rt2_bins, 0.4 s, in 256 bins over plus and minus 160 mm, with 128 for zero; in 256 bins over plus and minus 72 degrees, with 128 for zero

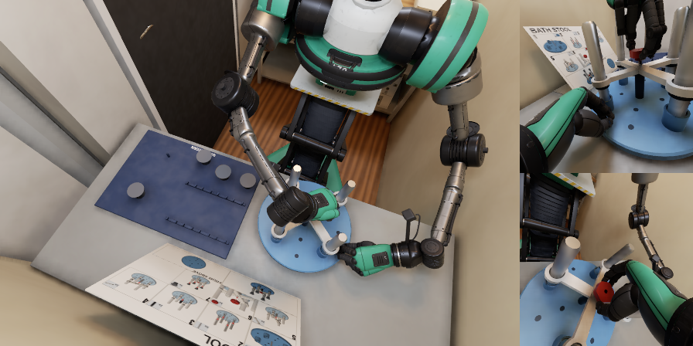R 446 81 147, -1 3 -100, -78 62 2, 36, tips 15 22 124, 24 73 125, 6 73 125, -10 42 56, -22 42 51. L 472 202 39, -13 -55 -83, -74 61 -29, 0, tips 16 -44 123, 23 -51 125, 6 -49 124, -10 -43 56, -22 -42 51. Base. Camera 715 36 804, -42 -17 -89, -43 90 2

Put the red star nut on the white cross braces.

0 128 128 119 128 128 128 198 128 128 128 128 128 128 128 128 128 128 128 128 128 128 128 128 128 128 128 128 128 255 128 128 128 128 128 128 128 128 128 128 128 128 128 128 128 128 128 128
